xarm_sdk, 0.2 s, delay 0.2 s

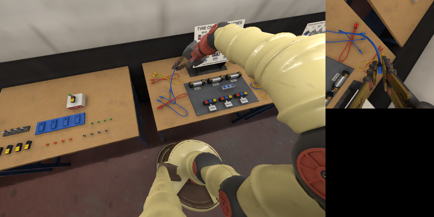R 524 207 396, 28 47 -84, 28 79 54, 11. Base. Camera 34 204 864, 41 7 -91, 18 -98 0
arm.set_servo_cartesian([523.8, 207.4, 395.7, 147.0, 5.5, 157.3])
arm.set_gripper_position(74)
base.move(0.0, 0.0, 0.0)

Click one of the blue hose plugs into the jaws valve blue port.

arm.set_servo_cartesian([517.9, 110.4, 361.7, 138.7, -17.9, 134.2])
arm.set_gripper_position(1)
base.move(-0.1, -0.1, 0.0)
